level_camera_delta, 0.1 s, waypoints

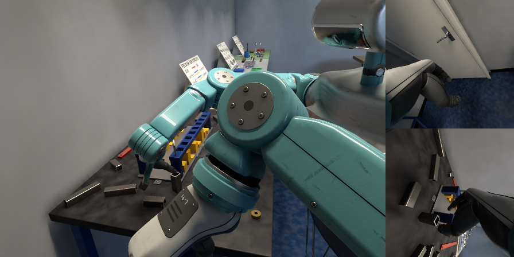R -115 397 645, 45 77 46, -72 1 69, 28, tips 15 17 124, 16 76 125, 6 43 74. L -43 279 184, 0 100 0, 92 0 40, 28, tips 15 -17 124, 15 -76 125, 6 -43 75. Base. Camera 502, -3 39 92, 100 8 0

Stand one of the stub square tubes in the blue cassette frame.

R500504500500500500499t500499500i500500500m500500500 L500499499500500500499t500500500i499500500m500500500 B500501500
